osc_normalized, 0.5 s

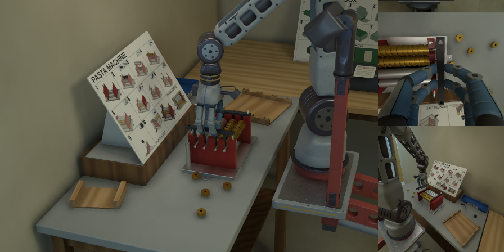R 620 146 147, 1 7 -100, 1 100 7, 9, tips 18 -12 146, 18 13 146, -18 12 145, -18 -12 145. Base. Camera 100 1615 976, 33 -82 -46, -94 -35 -5

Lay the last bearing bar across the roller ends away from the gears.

[-0.003, -0.076, -0.013, -0.081, 0.015, 0.015, 1.00, 0.000, 0.000, 0.000, 0.000, 0.000, 0.000, 0.000, 0.000, 0.000, 0.000, 0.000, 0.000, 0.000, 0.000, 0.000]
